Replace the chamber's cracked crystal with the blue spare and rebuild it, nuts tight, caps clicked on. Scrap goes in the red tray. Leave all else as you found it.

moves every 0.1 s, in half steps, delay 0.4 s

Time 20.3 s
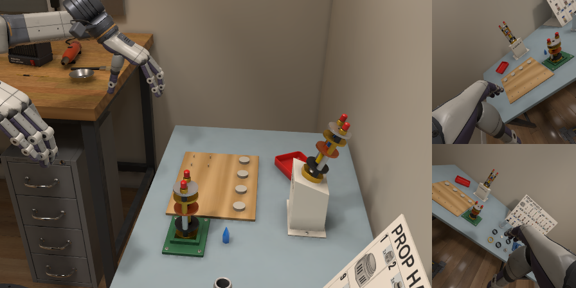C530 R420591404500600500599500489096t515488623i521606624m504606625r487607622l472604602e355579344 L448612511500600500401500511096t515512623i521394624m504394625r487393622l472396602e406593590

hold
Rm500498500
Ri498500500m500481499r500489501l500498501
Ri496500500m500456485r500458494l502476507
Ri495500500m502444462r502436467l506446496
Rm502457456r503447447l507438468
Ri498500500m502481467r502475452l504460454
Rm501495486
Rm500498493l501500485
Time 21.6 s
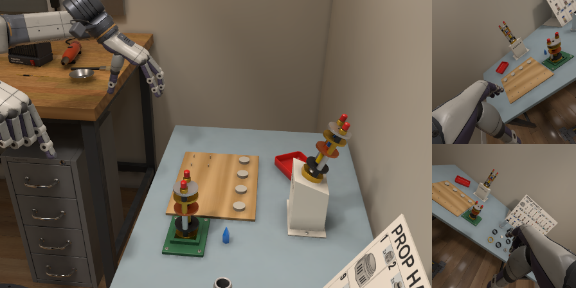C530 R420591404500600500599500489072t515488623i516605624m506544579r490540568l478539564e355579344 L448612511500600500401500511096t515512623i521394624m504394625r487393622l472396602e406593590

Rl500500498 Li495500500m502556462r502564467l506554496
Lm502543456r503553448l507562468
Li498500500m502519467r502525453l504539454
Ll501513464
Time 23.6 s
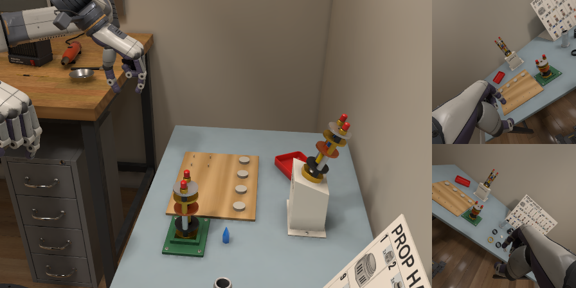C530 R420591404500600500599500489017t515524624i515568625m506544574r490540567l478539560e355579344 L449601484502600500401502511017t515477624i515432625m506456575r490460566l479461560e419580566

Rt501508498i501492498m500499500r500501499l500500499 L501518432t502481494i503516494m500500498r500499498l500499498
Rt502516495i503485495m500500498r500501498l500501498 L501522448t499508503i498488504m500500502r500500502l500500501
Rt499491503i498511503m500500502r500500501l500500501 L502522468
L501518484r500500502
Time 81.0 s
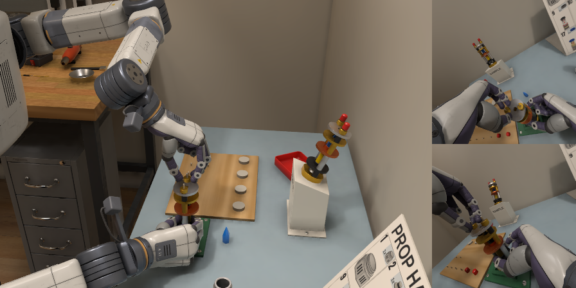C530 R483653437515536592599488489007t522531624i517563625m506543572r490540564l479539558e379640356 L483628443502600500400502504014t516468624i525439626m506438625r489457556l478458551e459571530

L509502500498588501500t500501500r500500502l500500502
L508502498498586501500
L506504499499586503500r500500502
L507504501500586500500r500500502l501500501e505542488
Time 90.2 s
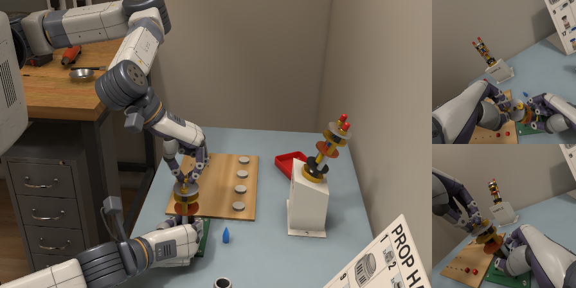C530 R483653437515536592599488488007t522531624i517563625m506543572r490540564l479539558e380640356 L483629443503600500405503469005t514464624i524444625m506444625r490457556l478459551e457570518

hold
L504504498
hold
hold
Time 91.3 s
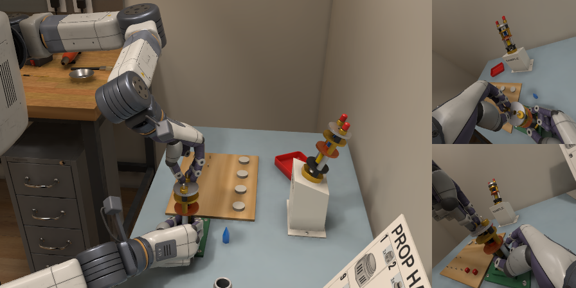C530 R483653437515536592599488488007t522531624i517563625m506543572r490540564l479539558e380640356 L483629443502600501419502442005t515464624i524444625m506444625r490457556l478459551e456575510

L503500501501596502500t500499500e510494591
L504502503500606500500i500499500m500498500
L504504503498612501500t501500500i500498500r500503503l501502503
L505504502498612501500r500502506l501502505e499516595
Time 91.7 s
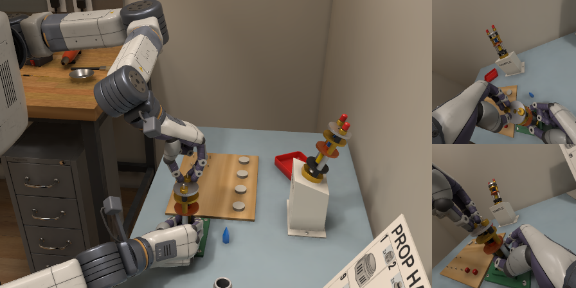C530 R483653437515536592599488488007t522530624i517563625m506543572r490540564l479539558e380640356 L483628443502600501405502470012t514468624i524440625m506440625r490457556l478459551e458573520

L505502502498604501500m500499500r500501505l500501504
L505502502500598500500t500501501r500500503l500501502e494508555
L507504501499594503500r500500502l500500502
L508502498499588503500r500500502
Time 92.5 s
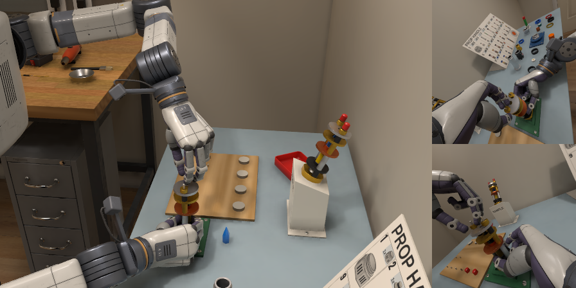C530 R483653437515536592599488488007t522531624i517563625m506543572r490540564l479539558e380640356 L483628443501600499454502589016t515469625i524438625m506438626r490460562l478461556e458579547

L505504497500604500500r500500502l500500502
L505504497500606500500l500500501
L504506495501600502500
L504506498501586502500t500494500i500505500m501505500e492488396
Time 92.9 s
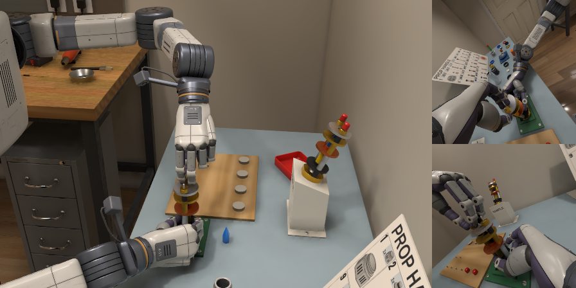C530 R483653437515536592599488488007t522531624i517563625m506543572r490540564l479539558e380640356 L484628444500600499512501599016t515469625i524438625m506438626r490459564l479461558e460587541

L504506498500564500500
L504506500502542499500t500494500i500505500m500505500
L504506500502520499500t500499500i499505500m500501500
L506506499502498499500t500499499i499505500
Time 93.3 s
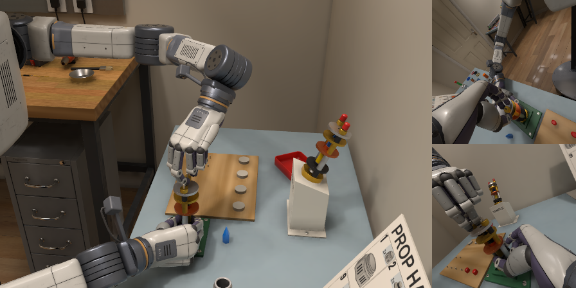C530 R483653437515536592599488488007t522530624i517562625m506543572r490540564l479539558e380640356 L484628443498600498573502568015t515469625i524438625m506438625r490459566l479461559e460589521

L504504500500480500500t500493498i499502499m500503499e506496530
L505504502500460500500t500488496i499503498m500505498r500500498l500500498
L505504502500442500500t501484495i499505497m499507497r500500497l501500497
L504504500500424500500t501489497i499504499m499506498
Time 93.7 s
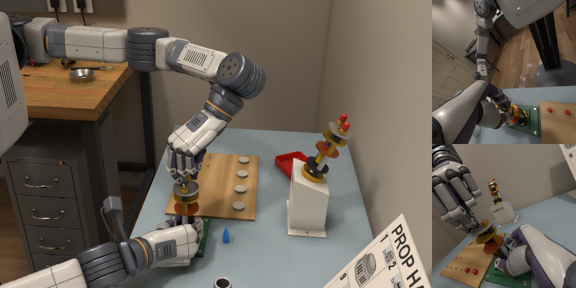C530 R483653437515536592599488488007t522530624i517563625m506543572r490540564l479539558e380640356 L484628443498600499588502548008t515466625i524443626m506442626r490459566l479461559e458588514

L504504500500410500500t501489497i499505498m499506497r500500497l501499497e503496599
L504504498498402501500t501489496m500506497r500500497
L502504499498400501500t501488496i498506498m500506497l500500498e493460584
L504504498498402501500t502486496i498507498m500507497r500500497l500500498
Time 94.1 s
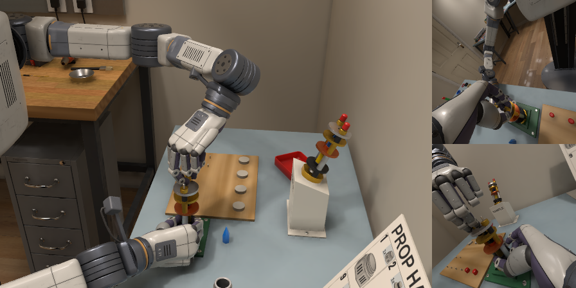C530 R483653437515536592599488488007t522531624i517563625m506543572r490540564l479539558e380640356 L484628443499600499574501568006t515463624i524443625m507442626r490459564l479461558e460588524

L504502498498410501500l500500498
L504502498498416501500r500499497l500499498
L504504498498418501500t501486495r500499497l500499498
L503504496499420503500e497470490
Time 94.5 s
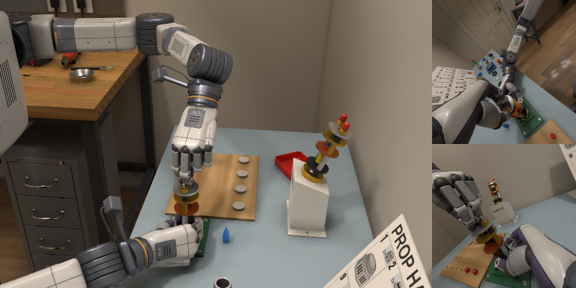C530 R483653437515536592599488488007t522531624i517563625m506543572r490540564l479539558e380640356 L483629444501600499510501599005t515463624i524443625m506443625r490460561l479460555e459581545

L503504496501418502500t501488495m500506497r499499498e503496476
L505504497501408502500t501488496l500499499
L504504495500398500500t501487496m500507497r499499499
L504504495500394500500r500499499
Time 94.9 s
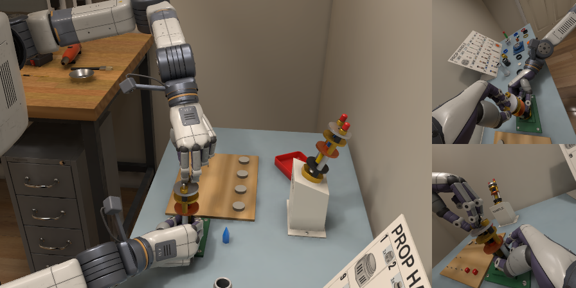C530 R483653437515536592599488488007t522531624i517563625m506543572r490540564l479539558e380640356 L483628444502600498454502589005t515463625i524443626m506443625r490459557l479459552e457571547

L505504497500394500500e498480407
L505504497500394500500
L505504497500396500500t504486495r500499500
L504504495501408502500t508485495e493526411
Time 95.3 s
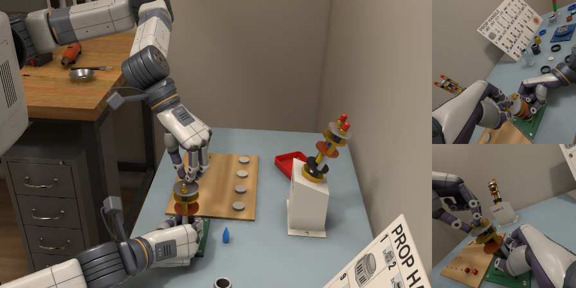C530 R483653437515536592599488488007t522531624i517563625m506543572r490540564l479539558e380640356 L483628443502600499410502545005t515463625i524443626m506443625r490458556l478458551e458569536

L504504495501422502500
L504504495501442502500t510486496i499507497m499504498
L504504495501460502500
L504504495499480503500
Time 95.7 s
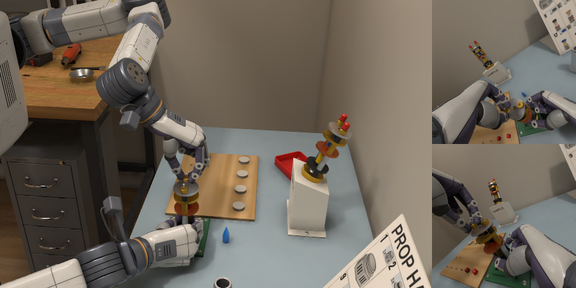C530 R483653437515536592599488488007t522531624i517563625m506543572r490540564l479539558e380640356 L483628443503600500403503476003t509463624i524444625m506445625r490457556l478458551e457569518

hold
Lt509487496i497509497m500503499
hold
L505504497500500500500
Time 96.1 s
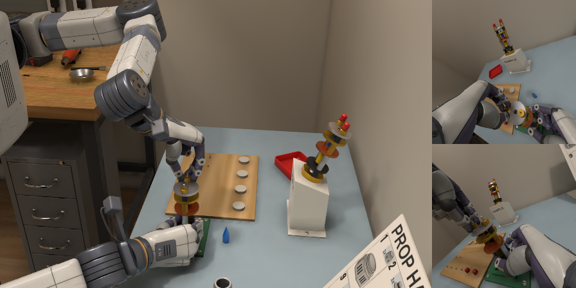C530 R483653437515536592599488488007t522531624i517563625m506543572r490540564l479539558e380640356 L483628443502600502418503443003t511462624i524443625m506446624r490457556l478458551e456572510

hold
L505504497
hold
hold
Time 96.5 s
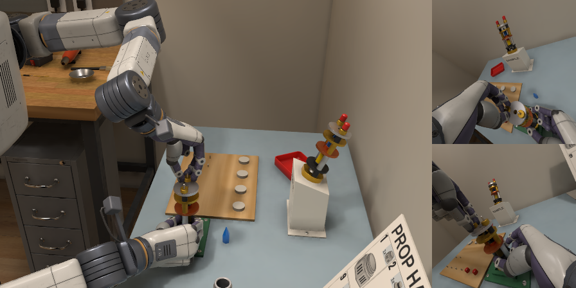C530 R483653437515536592599488488007t522531624i517563625m506543572r490540564l479539558e380640356 L483628443502600501419503442003t513462624i524441626m506446624r490457556l478458551e456572510

L507504496499502503500t504493498i499506498m500501500
L507504496499508503500t499500500i500501500m500499500
L507502496499522503500t500502500i500498500m500498500
L505500497499538503500t500504500i500495500m500496500
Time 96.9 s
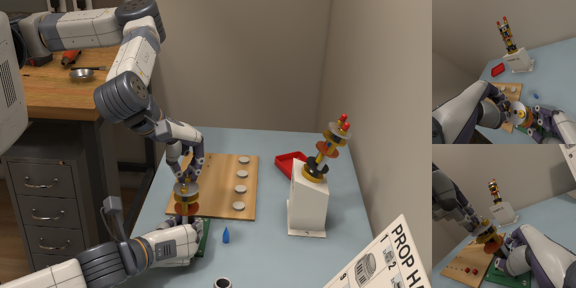C530 R483653437515536592599488488007t522531624i517563625m506543572r490540564l479539558e380640356 L483628443503600502419504441004t513463624i523441626m506447624r490457556l478458551e456572509

L504500500499560503500t502505499i500494499m500493500r500501502l500501501
L504500500499580503500t502505500i500497500m501492501r500500504l501503503e511488575
L504500500499596503500t502502500i500500499m501493501r500501505l500501504
L503502501501606502500i500502500m501497500r500503505l500501503
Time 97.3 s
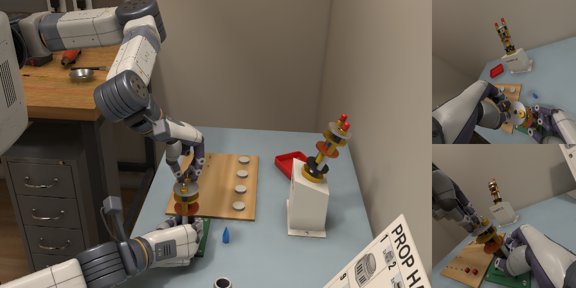C530 R483653437515536592599488488007t522531624i517563625m506543572r490540564l479539558e380640356 L483628443503600502414503449007t512465625i524440626m505445625r490457556l478458551e457571513

L504502503501612502500m501500500r500503504l500499504e504512601
L505504502501614502500m500501500r500501504l501501504
L505502502498606501500l501501504e497520578
L505504502498600501500r500500502e495516561
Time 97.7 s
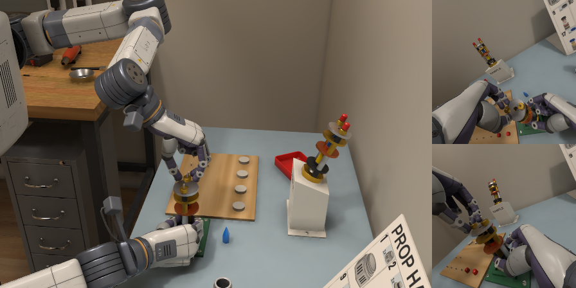C530 R483653437515536592599488488007t522531624i517563625m506543572r490540564l479539558e380640356 L483628443502600500400502503018t514469624i523437625m506437625r490458560l478460554e459571529

L506502499498594501500r500500502
L508502498499590503500r500500501
L508502498497586504500
L506502499499588503500e506544486
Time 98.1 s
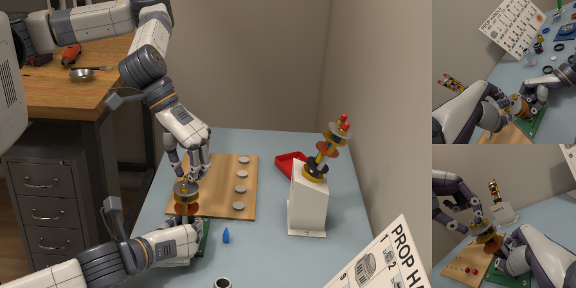C530 R483653437515536592599488488007t522530624i517562625m506543572r490540564l479539558e380640356 L483628444502600500428502570016t515469624i524438625m506437625r490460565l479461559e458573545

L506504499498590501500
L506502499500594500500
L506506499500604500500e508532419
L505504497500606500500
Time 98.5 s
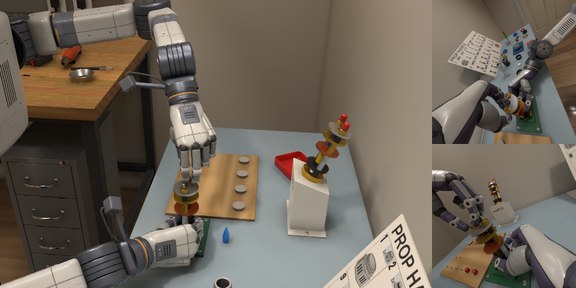C530 R483653437515536592599488488007t522530624i517563625m506543572r490540564l479539558e380640356 L483628444500600498482502598016t515469624i524438625m506437625r490460566l479461559e459582546

L504504495500602500500
L504506495500586500500t500495500i500505500m500505500
L504508498500566500500e490490415
L504508500502542499500t500495500i500506500m500505500e492484444
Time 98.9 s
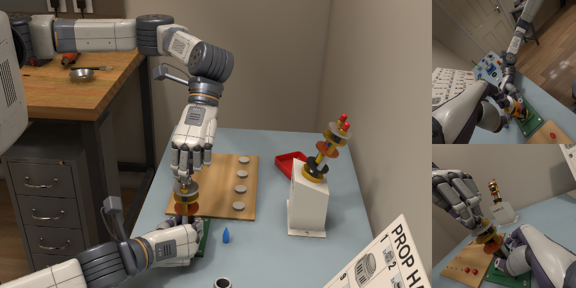C530 R483653437515536592599488488007t522530624i517562625m506543572r490540564l479539558e380640356 L484628444499600498546502589016t515469624i524438625m506437625r490460566l479461559e460588532

Lt500500499i500506500m500505500e497488472
L504504500502496499500t500497499i500502499m500502499
L505504502500480500500t501491497i499503498m500503498r500500499l500500499
L507504501500460500500t501485496i499504498m499504497r500500497l501500497
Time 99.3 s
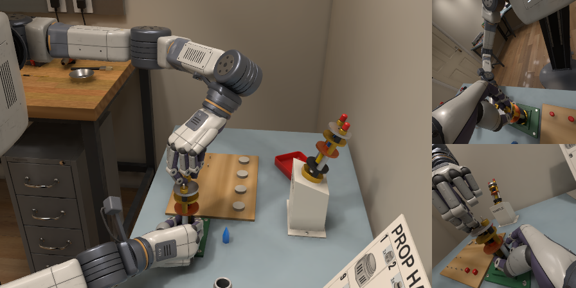C530 R483653437515536592599488488007t522530624i517562625m506543572r490540564l479539558e380640356 L483628443498600498583503555010t515466625i524441626m506441625r490460566l479461559e459588518

L505504502500444500500i499505498m499506497e511498575
L504502500500426500500i499506498r500500497
L503502501500410500500r500500497l501500497
L502502499498400501500t503490497i498506498
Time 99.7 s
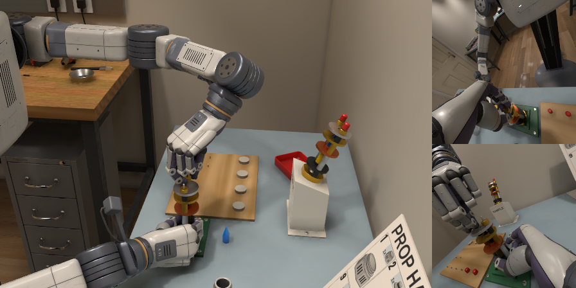C530 R483653437515536592599488488007t522531624i517563625m506543572r490540564l479539558e380640356 L483629443499600499583502555008t515465624i524443625m507442625r490460565l479461559e459587520

L502502499498398501500r500500497e492458585
L504502498498402501500r500500497l500500498
L504502498498412501500
L504502498498416501500
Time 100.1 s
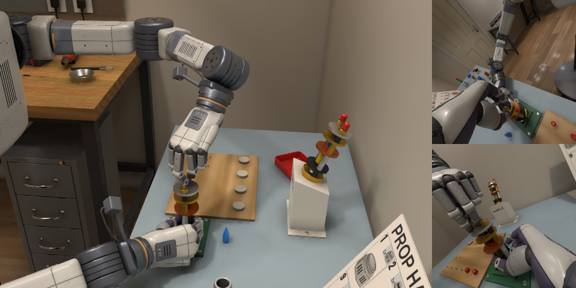C530 R483653437515536592599488488007t522530624i517563625m506543572r490540564l479539558e380640356 L484629444500600499543501590005t514463624i524443625m506442625r490460562l479461555e460585538

L504504498498420501500r500499498l500499499
L504504498501420502500e496466488
L504504498501418502500e507512478
L505504497498408501500e510522463
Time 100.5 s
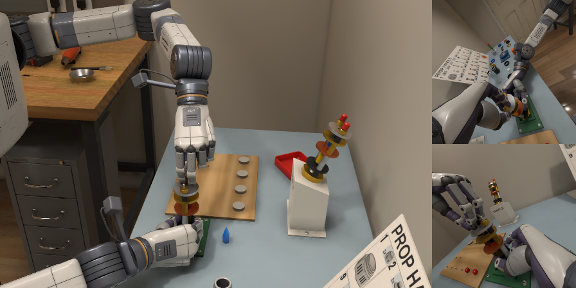C530 R483653437515536592599488488007t522531624i517563625m506543572r490540564l479539558e380640356 L483629444501600498480502598005t514463624i524443625m506443625r490460559l479461553e458573547

L505504497500400500500i498507497r499499499l500499499
R498528501 L505502497500396500500
L505502497500394500500
L505502497500394500500r500498499l500499499e494488400
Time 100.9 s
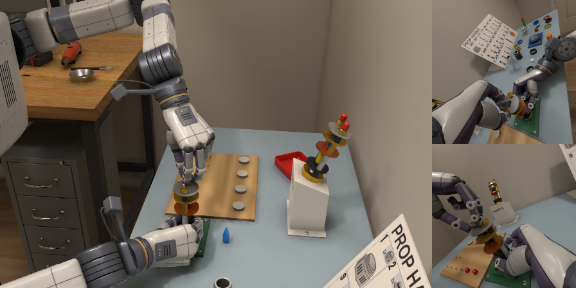C530 R483653437515536592599488488007t522530624i517563625m506543572r490540564l479539558e380640356 L483629443501600499431501572005t514463624i524443625m506443625r491459557l479460552e458571543

L505504497500398500500t502491497i499506498m500504498
L505502497502410499500
L504504500501424502500e494534431
L504504500501442502500t502490497
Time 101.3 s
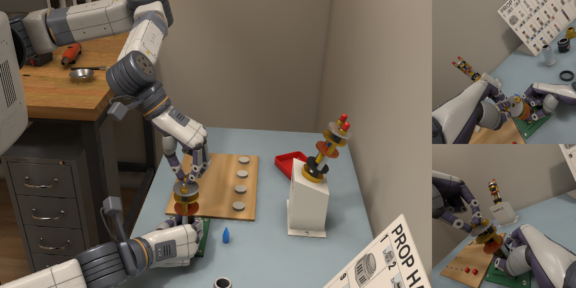C530 R483653437515536592599488488007t522531624i517563625m506543572r490540564l479539558e380640356 L483629443502600499400502510005t515463624i523443625m506443625r490459556l478459551e458569526

L504504500501460502500
L504502500502480499500t502489497m500505498
Li499506498
hold
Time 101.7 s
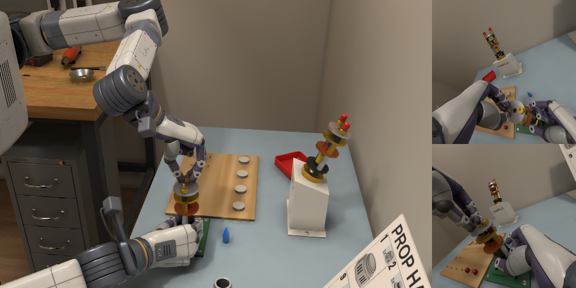C530 R483653437515535592599488488007t522531624i517563625m506543572r490540564l479539558e380640356 L483629443502600501412502453005t514463624i524443625m506443625r490457556l478458550e457573512

Li498507498
Lt502490497i498506498
Lt501495499i499503499m500502499
L504502500499504503500t500501500i501500500m500499500
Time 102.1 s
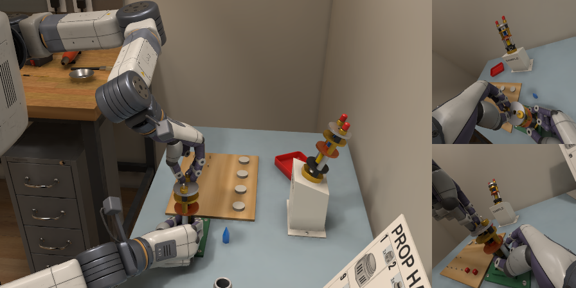C530 R483653437515536592599488488007t522531624i517563625m506543572r490540564l479539558e380640356 L483628443502600501419502442005t514463624i524443625m506443625r490457556l478458550e456574510

L504502500499516503500t500503500i501497500m500497500
L503500501500532500500t500504500i500496500m500496500
L503498501500554500500
L504498500500574500500
L504500500500592500500i500499500r500501502l500501501e511492588
L503502501500604500500t501501500i500499500r500502506l501502505
